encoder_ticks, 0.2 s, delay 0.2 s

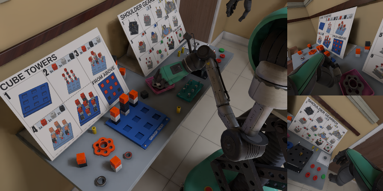R joints 92 74 -89 137 -126 65 -122, 431 -172 1034, 9 2 -100, 97 22 10, 40, tips 15 19 124, 21 74 125, 4 74 125, -12 75 122, -27 77 109. L joints -6 12 -18 127 -40 -95 101, 414 259 881, 47 4 -88, -14 -98 -11, 11, tips 15 -28 124, 15 -63 126, 6 -45 62, -10 -43 56, -22 -42 51. Torso joints 301. Camera -134 738 1519, 57 -41 -71, -58 -82 1
3093,2885,1039,3605,611,2783,666,40,15,19,124,21,74,125,4,74,125,-12,75,122,-27,77,109,1977,2189,1840,3489,1592,963,3197,11,15,-28,124,15,-63,126,6,-45,62,-10,-43,56,-22,-42,51,301

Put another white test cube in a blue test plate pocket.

3093,2884,1038,3605,610,2783,666,40,15,19,124,21,75,125,4,74,125,-12,75,122,-27,77,109,1937,2162,1914,3469,1514,914,3301,0,16,-44,120,17,-49,121,6,-44,63,-10,-43,56,-21,-41,51,301
